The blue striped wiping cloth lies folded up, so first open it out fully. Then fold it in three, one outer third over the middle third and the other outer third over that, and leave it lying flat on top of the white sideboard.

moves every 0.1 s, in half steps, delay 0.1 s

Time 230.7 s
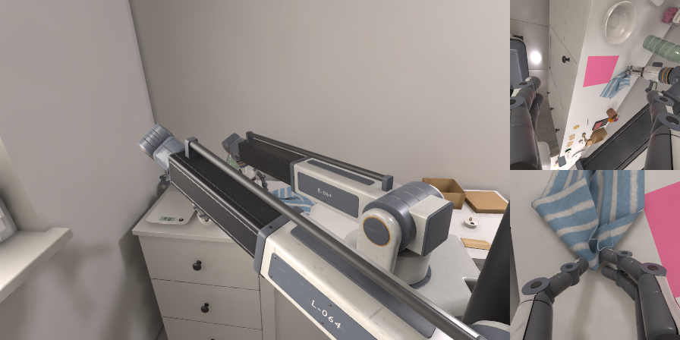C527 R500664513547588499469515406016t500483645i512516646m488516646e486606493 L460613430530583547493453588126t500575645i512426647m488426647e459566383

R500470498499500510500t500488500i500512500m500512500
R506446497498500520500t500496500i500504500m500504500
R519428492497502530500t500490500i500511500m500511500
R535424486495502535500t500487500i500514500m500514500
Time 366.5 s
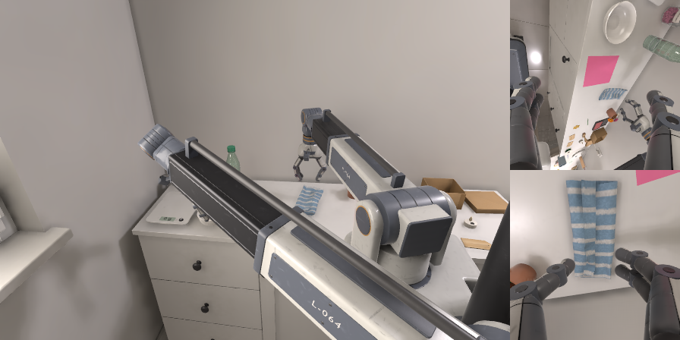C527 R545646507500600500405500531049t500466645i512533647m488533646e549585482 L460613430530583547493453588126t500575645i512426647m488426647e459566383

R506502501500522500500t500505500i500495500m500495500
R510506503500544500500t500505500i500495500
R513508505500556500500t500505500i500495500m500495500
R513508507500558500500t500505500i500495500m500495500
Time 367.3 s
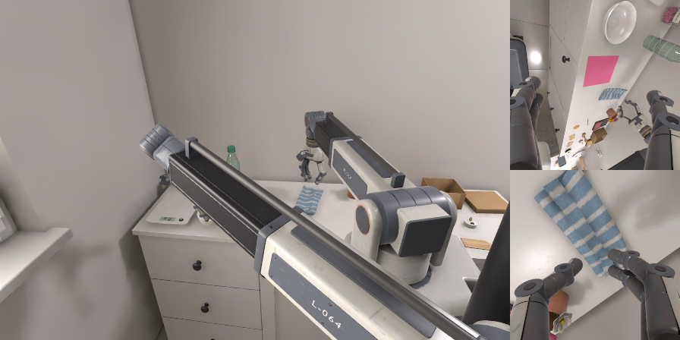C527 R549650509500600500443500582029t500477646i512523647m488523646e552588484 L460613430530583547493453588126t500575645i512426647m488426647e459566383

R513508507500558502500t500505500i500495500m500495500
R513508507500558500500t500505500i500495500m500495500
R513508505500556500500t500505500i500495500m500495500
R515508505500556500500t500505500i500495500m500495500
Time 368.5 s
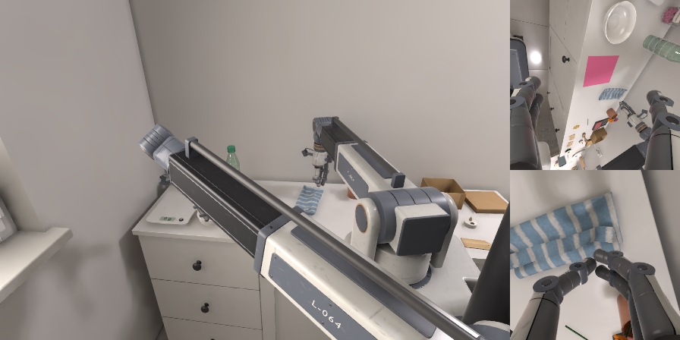C527 R558658514500600500566500575000t500494646i512506647m488506647e560595489 L460613430530583547493453588126t500575645i512426647m488426647e459566383

R513508505500558500500t500518490i500485493m500486493
R511506505500554500500t500527482i500478487m500479488
R508504503500534500500t500521488i500483491m500484492
Rt500513493i500489494m500490495
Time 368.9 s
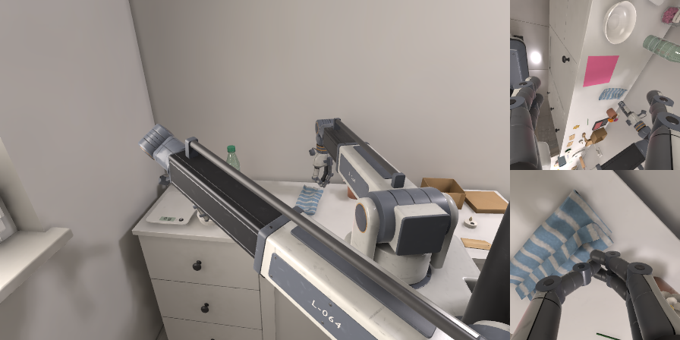C527 R560660515500600500587500548000t500499643i512502645m488502644e561596490 L460613430530583547493453588126t500575645i512426647m488426647e459566383

Rt500505497i500495497m500496498
R500496498t500499500i500499500m500501500
R500498498t500497501i500501501m500502501
R500512498t500498500
R502528498
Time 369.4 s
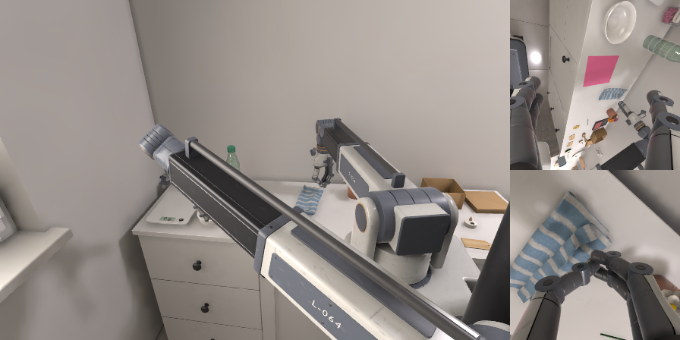C527 R560660516500600500588500547000t500497644i512503646m488504645e562597491 L460613430530583547493453588126t500575645i512426647m488426647e459566383

R502536500
R502534500500500502500
R498520496t500498501i500502500m500502501
R493504493t500494501i500506500m500505501
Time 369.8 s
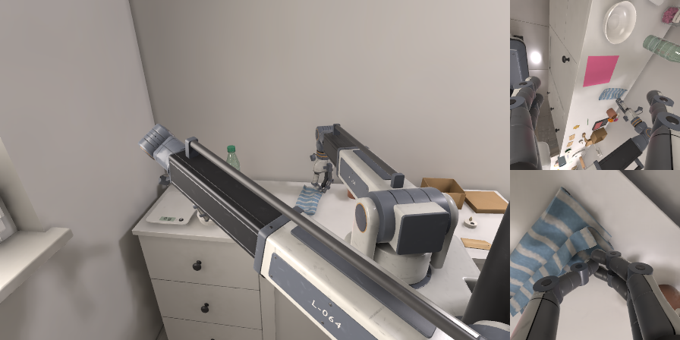C527 R560667516499600500588501547000t500496644i512504646m488505646e562603491 L460613430530583547493453588126t500575645i512426647m488426647e459566383

R491498493t500490502i500510501m500508501
R493498495t500493502i500508501m500505501
R493498495t500491501i500511501m500507500
Rt500492501i500510501
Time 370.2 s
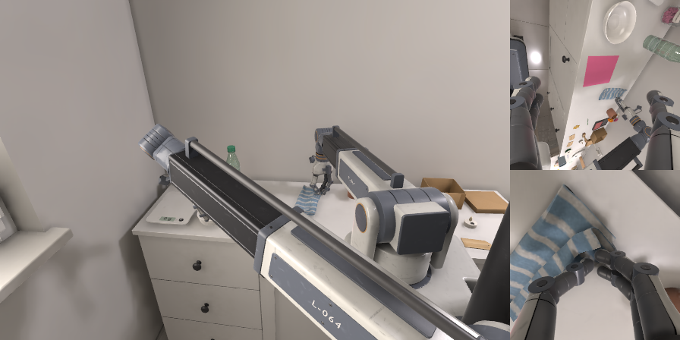C527 R559668515499600500588501547003t500490645i512508646m488511647e561604490 L460613430530583547493453588126t500575645i512426647m488426647e459566383

R496498496t500489501i500512501m500506500
R496498496t500491501i500511501
R493498495t500489501i500512501m500505500
Rt500489501i500512501m500505500
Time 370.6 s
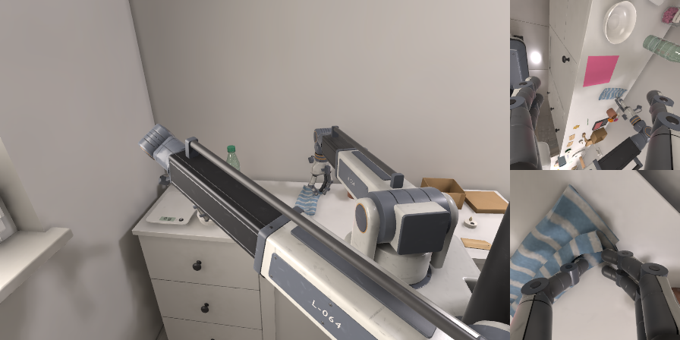C527 R558668514499600500588501547017t500482645i512517646m488516647e560604490 L460613430530583547493453588126t500575645i512426647m488426647e459566383

R496498496t500490500i500511501m500505500
R496498496i500510501
Rt500498500i500505501m500498500
Rt500512498i500493499m500491498
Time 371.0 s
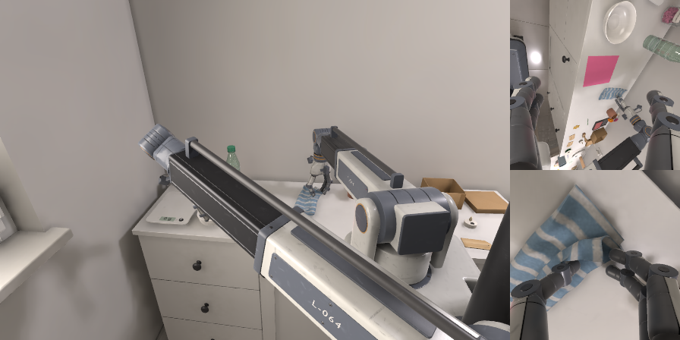C527 R556668514499600500588501547035t500472645i512526646m488521647e559604489 L460613430530583547493453588126t500575645i512426647m488426647e459566383

Rt500524493i500483496m500483494
Rt500532486i500475492m500477490
Rt500523490i500480494m500483493
Rt500508497i500491498m500492498
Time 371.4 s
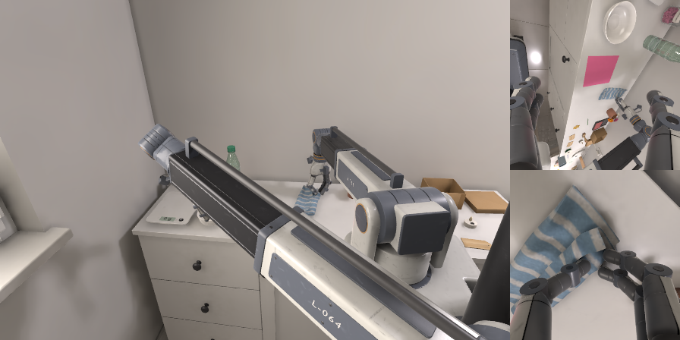C527 R556668514499600500588501547002t500491640i512514643m488507642e559604489 L460613430530583547493453588126t500575645i512426647m488426647e459566383

Rt500479509i500515506m500519506
hold
hold
hold
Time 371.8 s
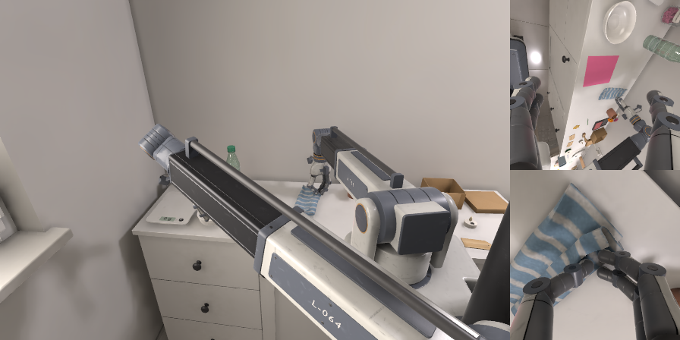C527 R556668514499600500588501547013t500485643i512515645m488514645e559604489 L460613430530583547493453588126t500575645i512426647m488426647e459566383

Rt500497501i500505501
Rt500497501
Ri500504501
Ri500504501
Rt500495501i500506501m500502500
R497498494t500494501i500507501
